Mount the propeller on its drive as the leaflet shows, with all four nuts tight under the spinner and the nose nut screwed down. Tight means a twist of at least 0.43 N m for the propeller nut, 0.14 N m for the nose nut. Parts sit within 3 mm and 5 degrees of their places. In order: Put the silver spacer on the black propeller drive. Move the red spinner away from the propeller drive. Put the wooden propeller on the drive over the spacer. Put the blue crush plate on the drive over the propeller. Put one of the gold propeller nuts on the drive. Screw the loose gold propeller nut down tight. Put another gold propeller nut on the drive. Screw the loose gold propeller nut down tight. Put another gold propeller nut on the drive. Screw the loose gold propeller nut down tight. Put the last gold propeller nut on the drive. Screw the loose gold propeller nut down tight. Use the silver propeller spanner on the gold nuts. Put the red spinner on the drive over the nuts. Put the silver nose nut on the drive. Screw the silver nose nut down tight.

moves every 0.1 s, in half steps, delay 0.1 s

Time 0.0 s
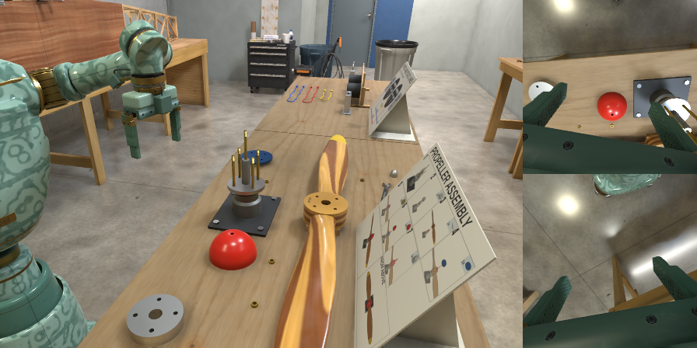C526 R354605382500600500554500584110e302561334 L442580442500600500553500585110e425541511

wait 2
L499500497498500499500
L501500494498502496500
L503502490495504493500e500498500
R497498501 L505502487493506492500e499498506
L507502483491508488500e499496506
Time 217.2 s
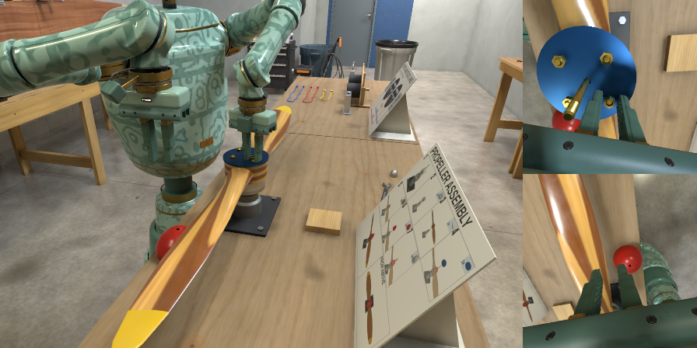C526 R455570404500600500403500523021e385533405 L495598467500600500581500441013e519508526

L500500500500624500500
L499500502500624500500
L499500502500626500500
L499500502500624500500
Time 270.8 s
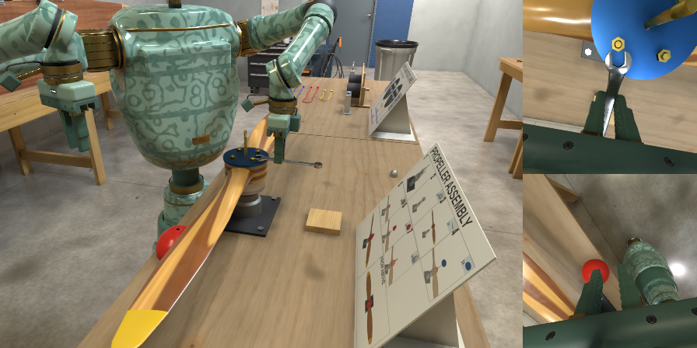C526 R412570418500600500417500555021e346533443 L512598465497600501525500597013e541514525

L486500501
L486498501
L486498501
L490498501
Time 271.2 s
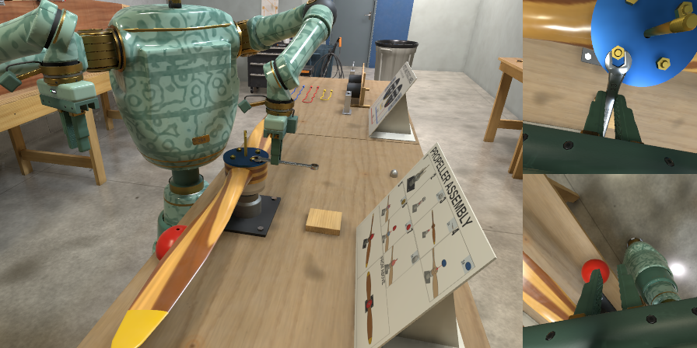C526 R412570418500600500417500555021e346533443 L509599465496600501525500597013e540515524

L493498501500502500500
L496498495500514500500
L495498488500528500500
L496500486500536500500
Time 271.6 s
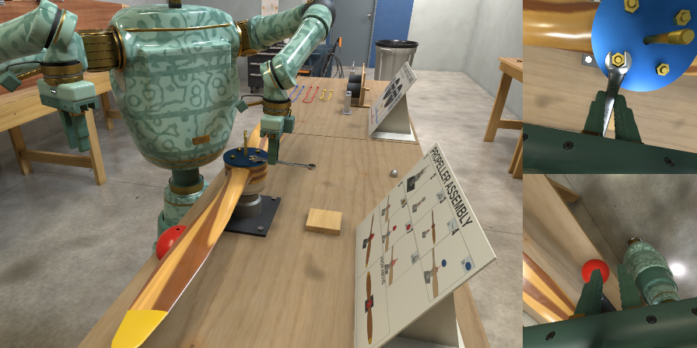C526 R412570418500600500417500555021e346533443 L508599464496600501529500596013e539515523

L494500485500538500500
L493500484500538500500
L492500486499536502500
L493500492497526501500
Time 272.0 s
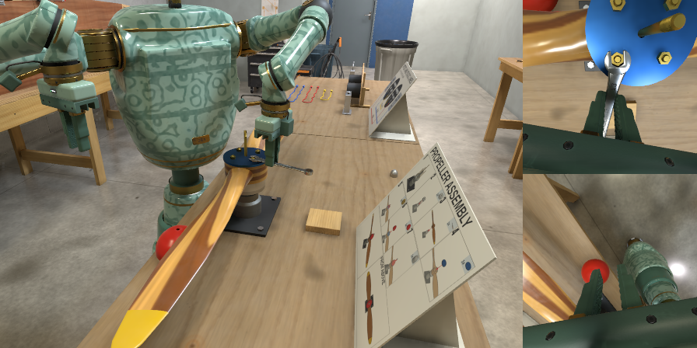C526 R412570418500600500417500555021e346533443 L507599462496600503550499586013e537516521

L498500496497512501500
L501500503499496502500
L503500506500486500500
L505500507500486500500
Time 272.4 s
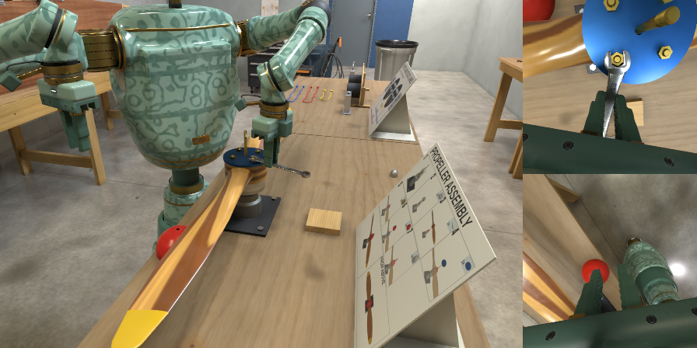C526 R412570418500600500417500555021e346533443 L506599461496600503557500582013e536516520

L507498504
L512498500
L517498498
L518496496
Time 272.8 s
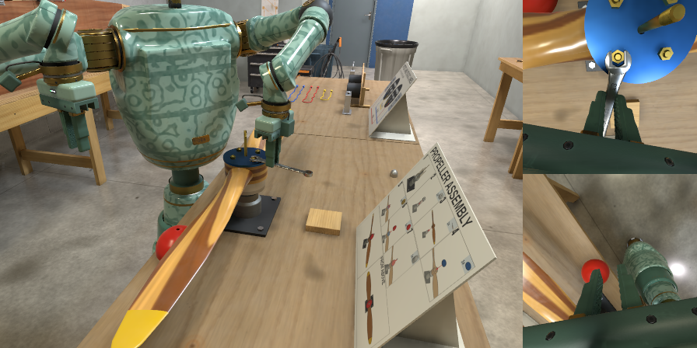C526 R412570418500600500417500555021e346533443 L508599461496600502551500586013e537516521

L517496498
L510496499
hold
hold
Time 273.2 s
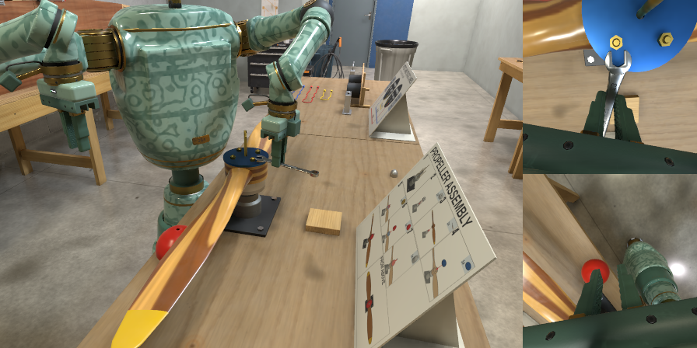C526 R412570418500600500417500555021e346533443 L511598460496600503551500586013e538517522

hold
L499490502
L501482503500498500500
L509476505500488500500
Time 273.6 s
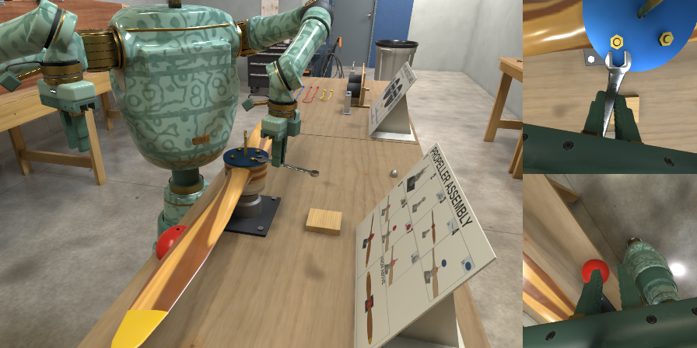C526 R412570418500600500417500555021e346533443 L511597460496600502551500586013e538516522

L517478510501474498500
L536484518501452498500
L551494527504432498500e524488530
L564508534504414498500e530494536
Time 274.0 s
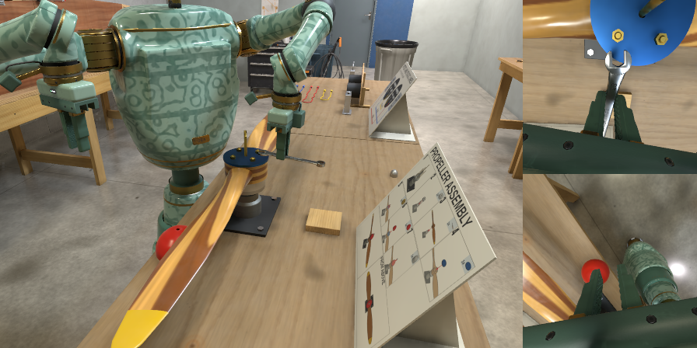C526 R411570418500600500417500555021e346533443 L516594463496600502528499596013e542513527

L571518538504400498500e535500540
L576524541503394495500e536506541
L578526542503394495500e534506542
L577526543503394495500e537518544
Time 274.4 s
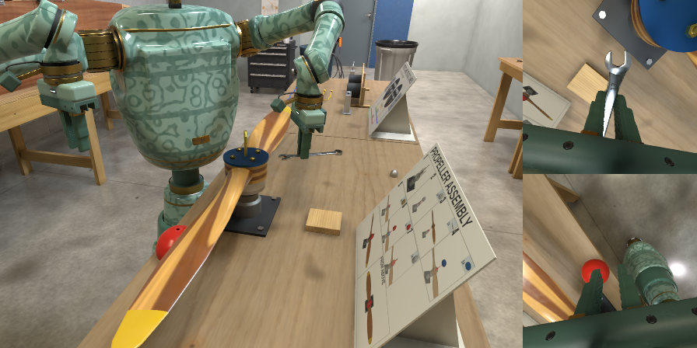C526 R412570418500600500417500555021e346533443 L529597469497600502467497594013e547513533

L575526542504394498500e538526547
L577528543502392497500e535526547
L578530542503392495500e536538550
L578526542503392495500
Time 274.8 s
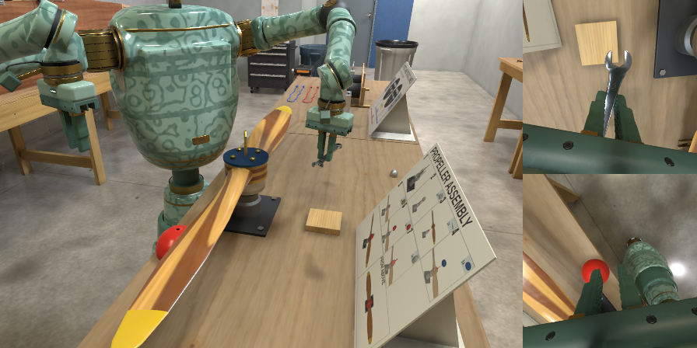C526 R412570418500600500417500555021e346533443 L545603478497600502411497545013e555518542

L578524542502392497500
L576526541502392497500
L576526541502392497500
L577526539503392495500
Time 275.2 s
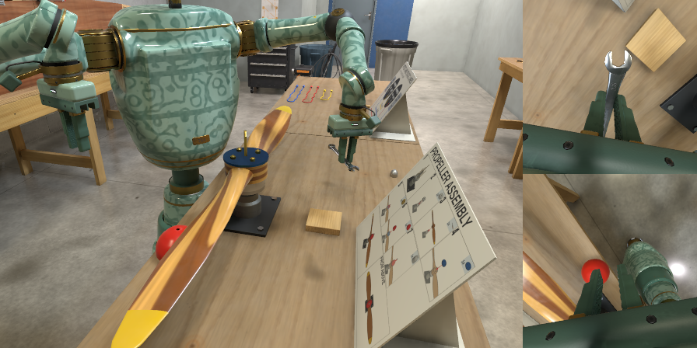C526 R412570418500600500417500555021e346533443 L561608487498600502405499470013e561524552

L578526537501394494500
L579526540500394496500e513534530
L578526542500392496500
L575526542500394496500
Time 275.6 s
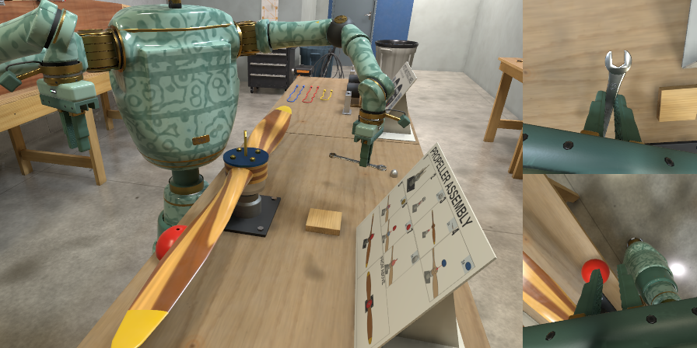C526 R412570418500600500417500555021e346533443 L577614494499600502453501412013e563530558

L574526540500394496500
L570530535500392496500
L561538530500394496500
L540552523500398496500
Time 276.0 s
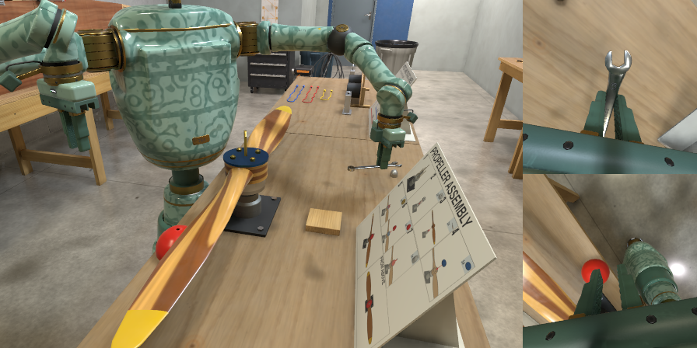C526 R412570418500600500417500555021e346533443 L595621503500600502538502408013e564538561

L523564516499404497500
L509572508499418497500
L501572503499438497500
L497562501499462497500
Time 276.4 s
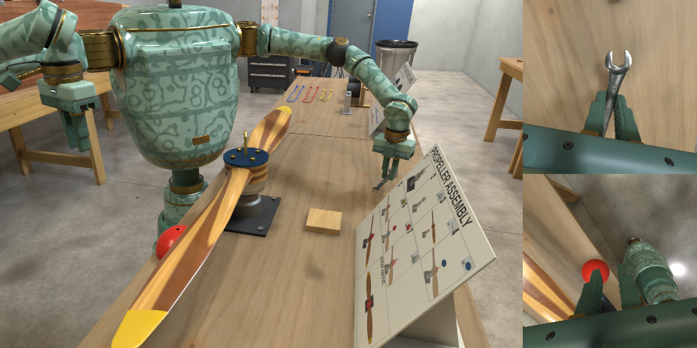C526 R412570418500600500417500555021e346533443 L599633506500600503583501444013e563546559

L498544499498480499500
L498524499
L498512499
L499504497
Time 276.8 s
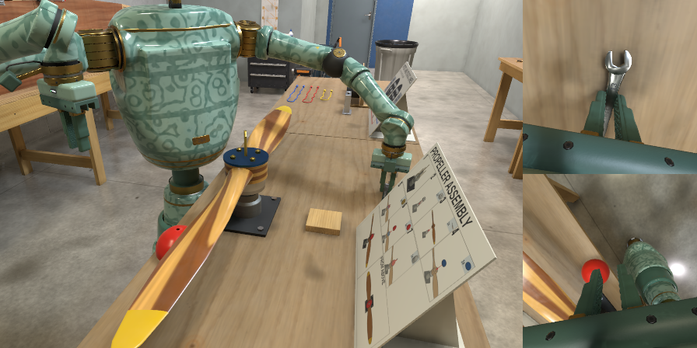C526 R412570418500600500417500555021e346533443 L599643506500600502592500461013e561552556

hold
hold
hold
L499500502501498498517
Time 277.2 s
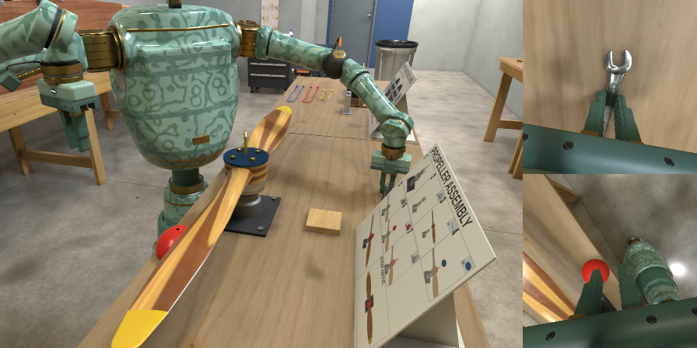C526 R412570418500600500417500555021e346533443 L599644506500600502592500461013e561553555

hold
L501500503500500500500
hold
L500498500
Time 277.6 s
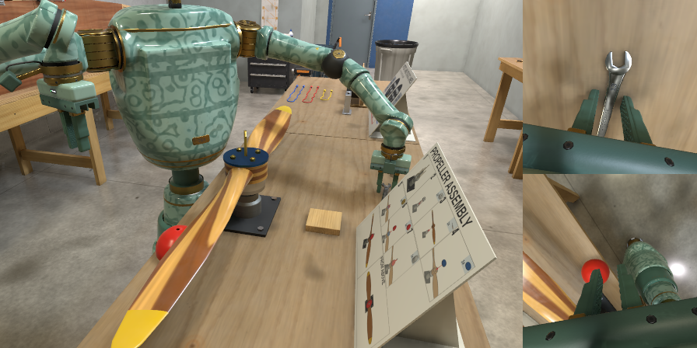C526 R412570418500600500417500555021e346533443 L599644506501600502592500461030e561553555

hold
L500494500
L499484502
L499468502
L498448499
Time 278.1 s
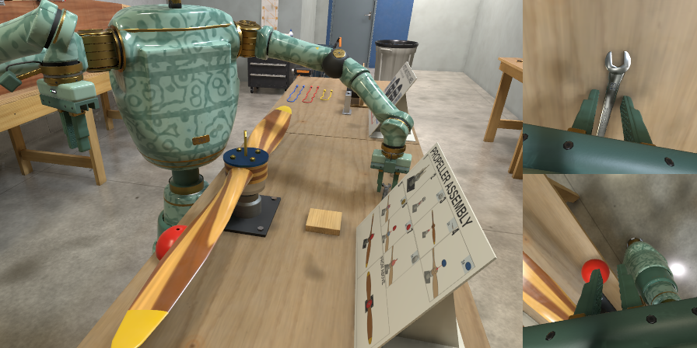C526 R412570418500600500417500555021e346533443 L599643506501600502592500461030e561552556

L500430500
L500412500
L500400500
L498388499e507430520
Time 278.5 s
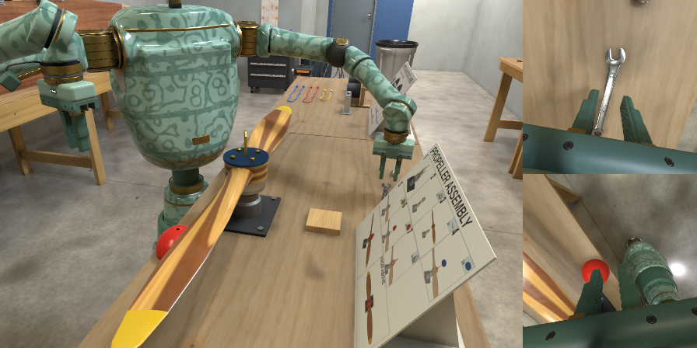C526 R412570418500600500417500555021e346533443 L599629506501600502592500461030e564543561

L497382501
L497390501
L497406501
L501434503
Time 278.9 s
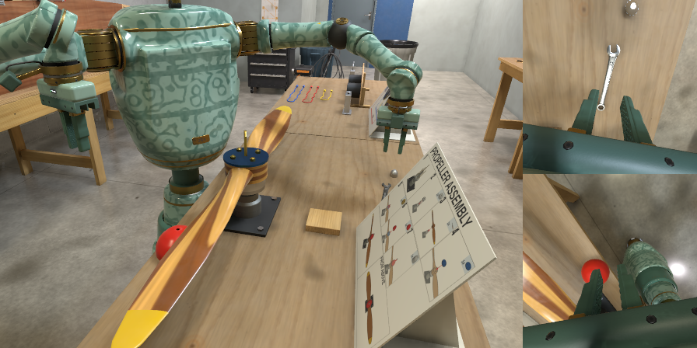C526 R412570418500600500417500555021e346533443 L599606506501600502592499461030e565530566

L502458501
L502480501
hold
hold
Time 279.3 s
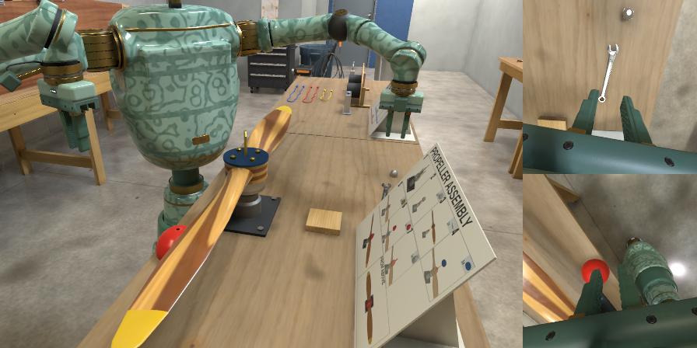C526 R412570418500600500417500555021e346533443 L599596506501600502592500461030e565525567

hold
B499499501
B498495504
B496489509
B493483515
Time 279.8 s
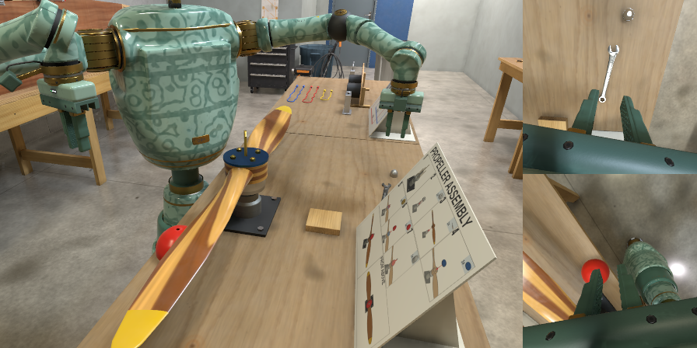C526 R412570418500600500416500555021e345533443 L599596506501600502592500462030e564525567

B491478520
B489472525
B488467530
B486463534
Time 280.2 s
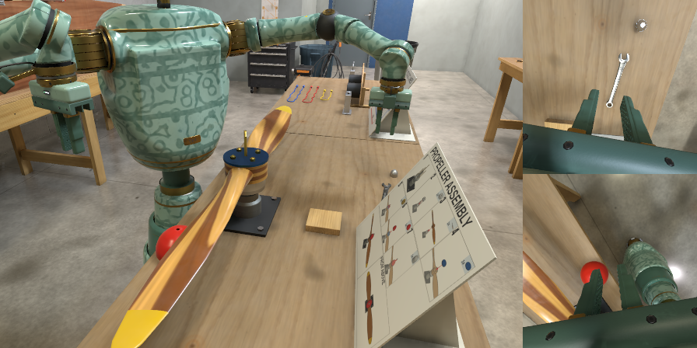C526 R410570415500600500414500550021e342533436 L592596513501600502594500467030e553525572

B485460536
B483456539
B482453541
B482451544
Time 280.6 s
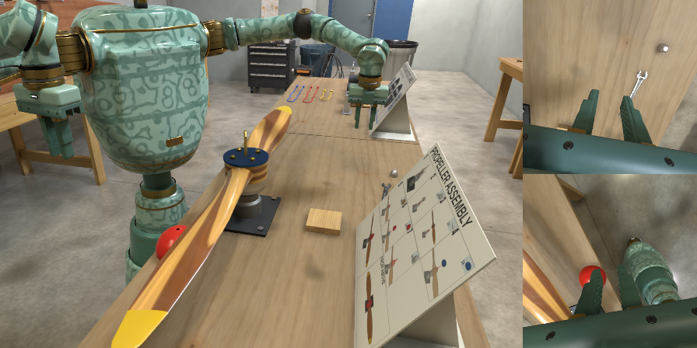C526 R407570408500600500409500541021e338533423 L578596525500600502597500477030e534525579

B482451544
B482451544
L502500501 B482451544
B482453542
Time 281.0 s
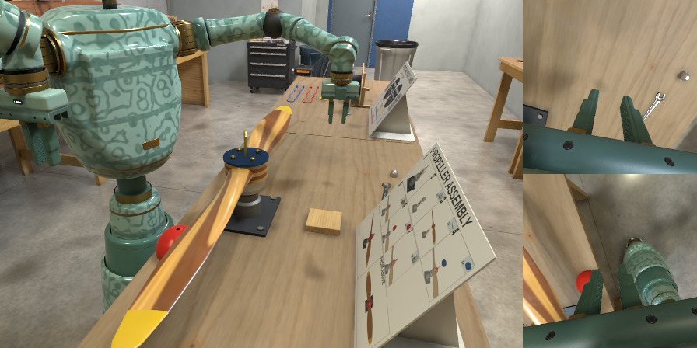C526 R405570400500600500404500529021e334533405 L559596538500600502599500489030e509525586

B482454541
B484456538
B485460535
B486464532
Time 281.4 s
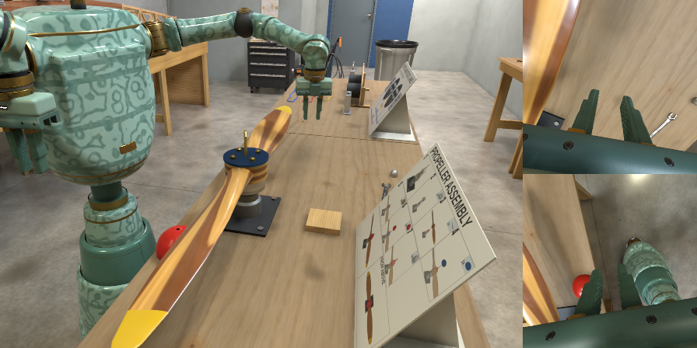C526 R403570392500600500402500517021e333533389 L540596547500600502600500501030e485525589

B488469528
B490474523
B492480518
B494485514
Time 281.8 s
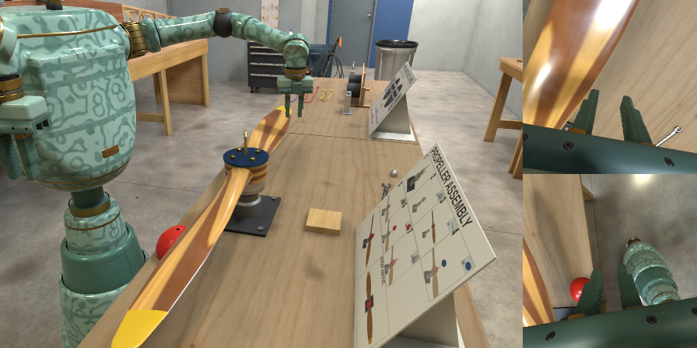C526 R403570387500600500400500509021e333533378 L527596552500600502600500509030e468525589

B496491508
hold
hold
hold
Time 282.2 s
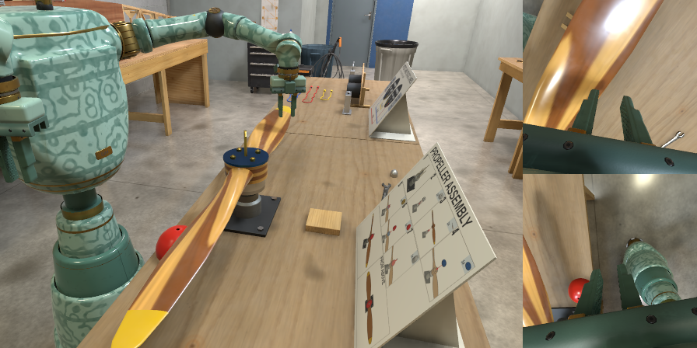C526 R403570385500600500400500507021e333533374 L522596553500600502599500512030e462525589

hold
hold
hold
hold
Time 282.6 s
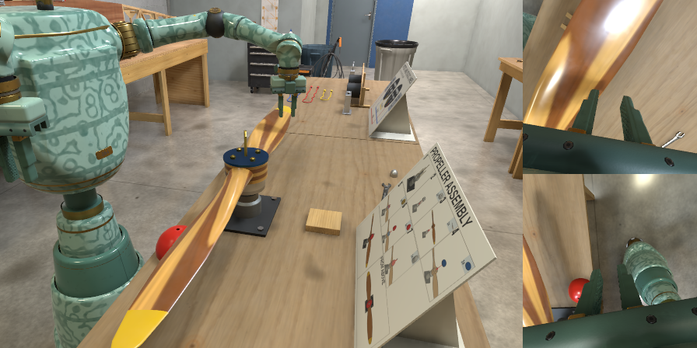C526 R403570385500600500400500507021e333533374 L522596554500600502599500512030e462525589

R505510507500500500540 L491498488500500500540
R513522517503502499540 L479496472498502499540
R524542530505504498540 L462492449497504501540
R536558541505506498539 L446490428496506502536
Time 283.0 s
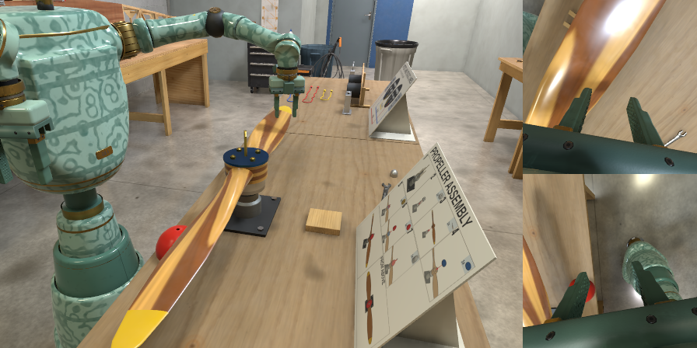C526 R405573387500600501400500508076e336535374 L520596550500600502599500511073e462524590

R547576552508508498500 L432488409496508502500
R554586558510508499500 L424486399495508502500
R558592560511508497500 L419488395495508502500
R560592561509508496500 L418490394495508502500
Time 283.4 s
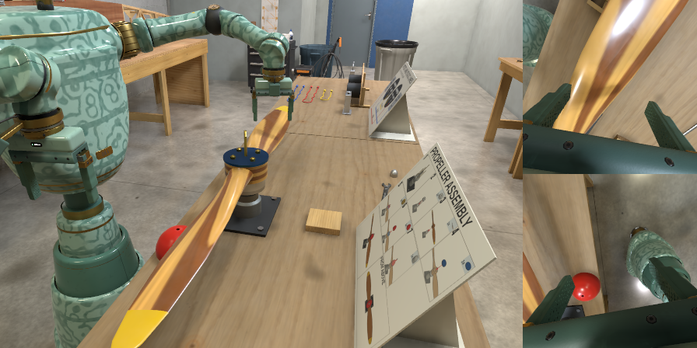C526 R413587396501600506401500512100e343540374 L508594533499600499600501506100e462522588

R560592561509508496500 L417490391495508502500e511490456
R560592561509508496500 L416488388492508502500e513490445
R558590560511508497500 L415488390494510503500e511490440
R556588559510508499500 L412490388495510502500e511494432
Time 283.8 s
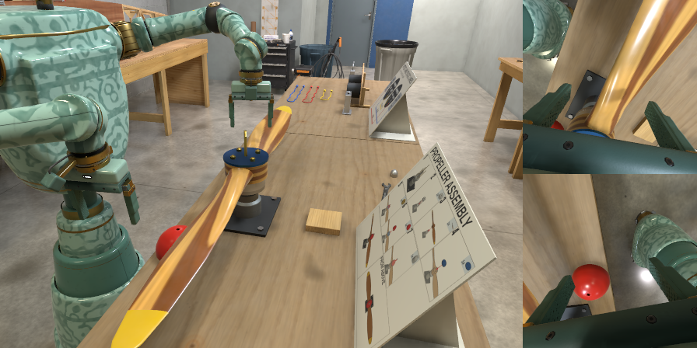C526 R426606409503599512402501518100e356551377 L491592511499600496600501501100e465520579

R548578553508508498500 L413488389493508501500e508496424
R542570544506508497500 L415488390493508501500e505498418
R532554532 L417488391495508502500e500496415
R521534519504502498500 L420488390493508501500
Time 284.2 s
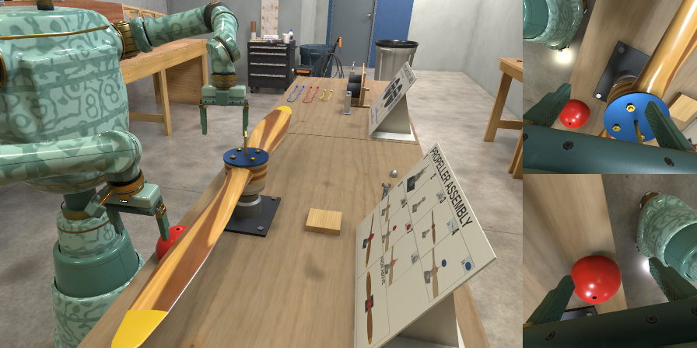C526 R436624420504598519403500523100e366563384 L473589488498600492600501494100e466519563

R510518510 L419492388492510502500
L421494389493510501500
L428506400493508501500
L437524416493508501500
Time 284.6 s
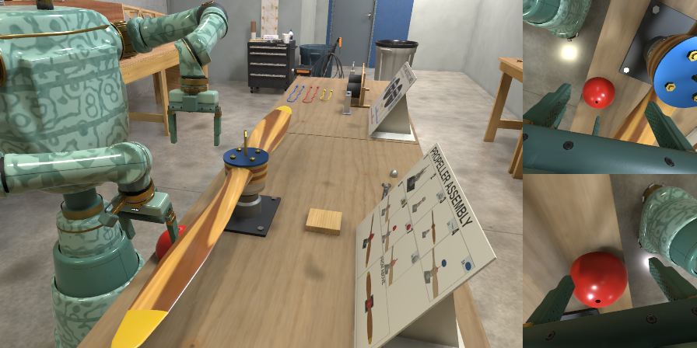C526 R439628423505598520403500524100e369566386 L455588463497599488599501487100e463520539

L453552437493508501500
R500498500 L471582458493508501500
L487610479493508501500
L497626489493508501500
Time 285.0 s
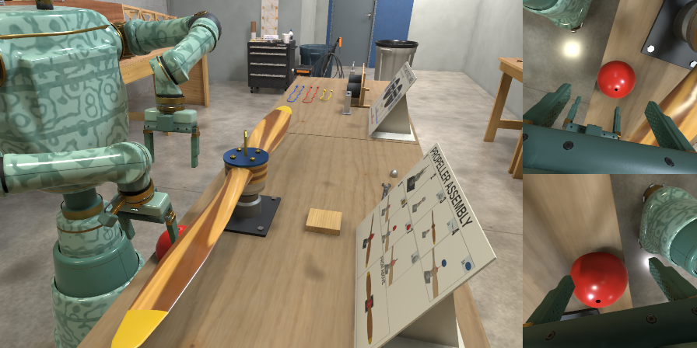C526 R439628423505598520403500524100e369566386 L446597452496599485598502482100e461527530

L502620497494508499500
L503602499494506499500
L502576501497504498500
L502552501497504498500
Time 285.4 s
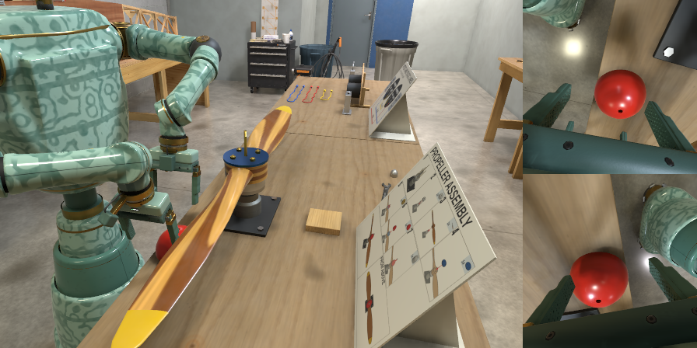C526 R439628422505598520403500524100e369565386 L446621450495598481597501477100e460542528

L502524501
hold
hold
R507510499 L507510495
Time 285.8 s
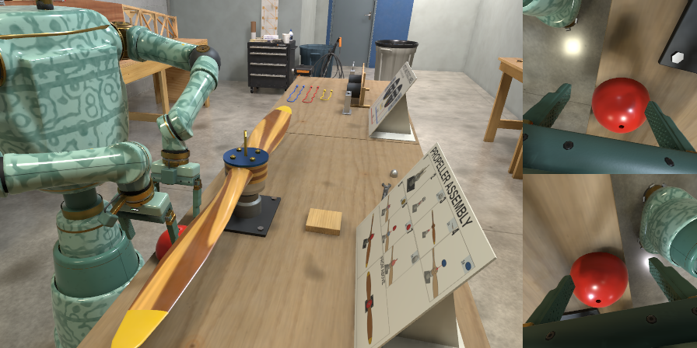C526 R439628422505598520403500524100e369565386 L446628450495598480597500475100e460547528

R516524500 L517522491
R528542500 L526540487
R536552502 L531552485
R530552501 L527552488
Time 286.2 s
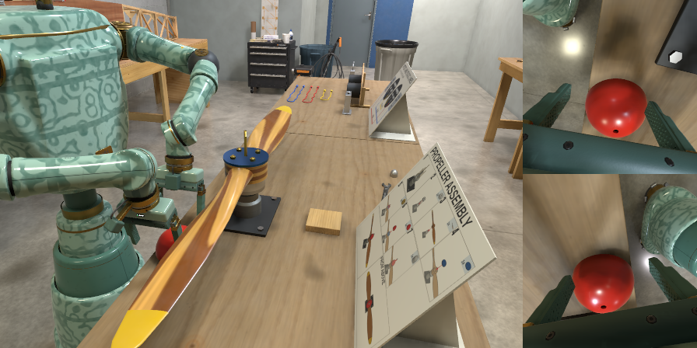C526 R442633422505598520403500524100e372568388 L449633449495598480597500475100e458550526

R519544499 L518544492
R508530498498502499500 L509530496
R501518498 L501518498
R500508500 L500506500
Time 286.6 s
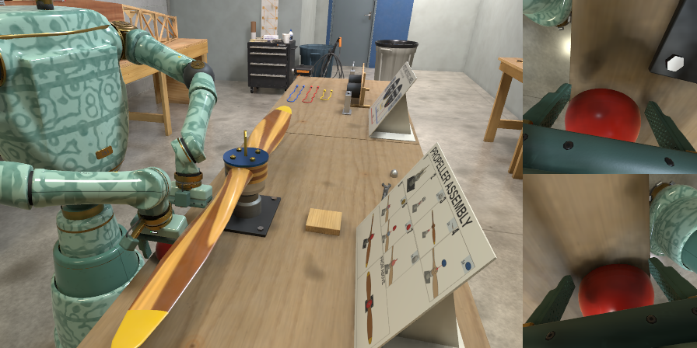C526 R447642422505598520403500524100e376572393 L453642447495598480597500475100e455557524

hold
hold
R500498500500500500485 L500500500500500500485
R500498500
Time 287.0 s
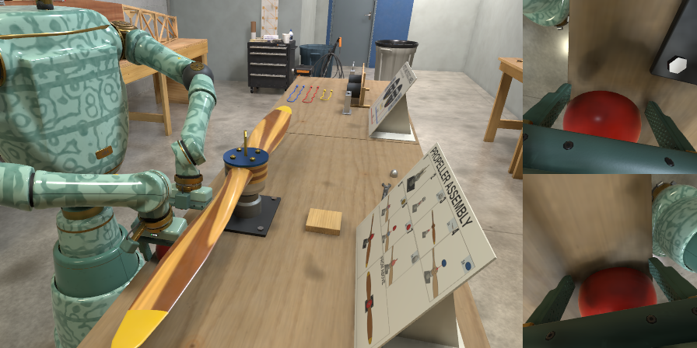C526 R447644422505598520403500525100e376573394 L453643447495598480597500475100e454558523

hold
hold
R499498502
R501498503 L499500497
R502500505 L498500495
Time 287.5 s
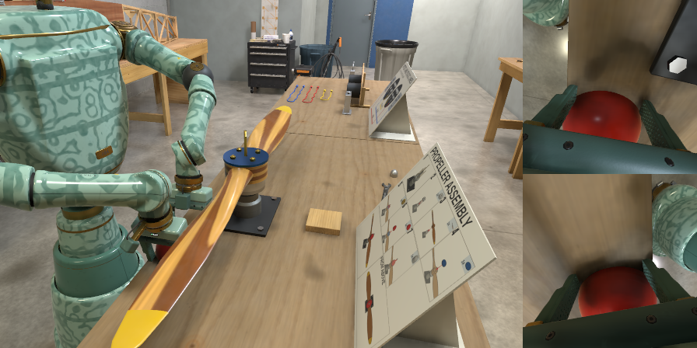C526 R447643422505598520403500525085e376572394 L454643446495598480597500475085e454558523

R502500505 L497500494
R499500506 L497498494
R500498504
hold
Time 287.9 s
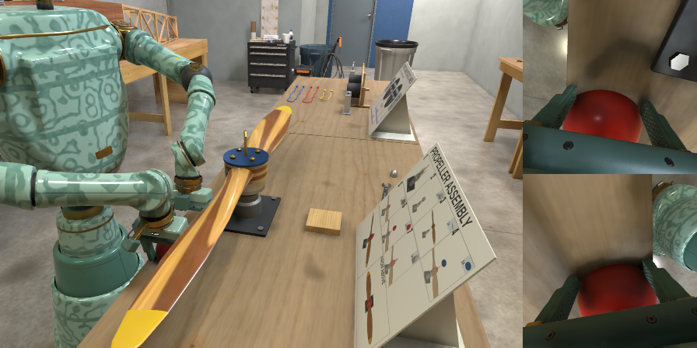C526 R447643423505598519403500525085e376573394 L453643445495598480597500475085e454558522

hold
hold
R499494506 L494494499
R493488508 L490488501
R482476511 L480476503
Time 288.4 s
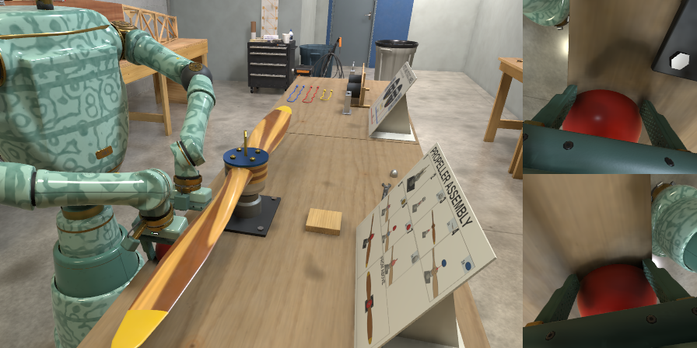C526 R447643423505598519403500525085e376572394 L453643446495598480597500475085e454558522

R473462515 L473464508e516468509
R471442523 L469444515
R477426528 L472424521
R489410531 L484406523
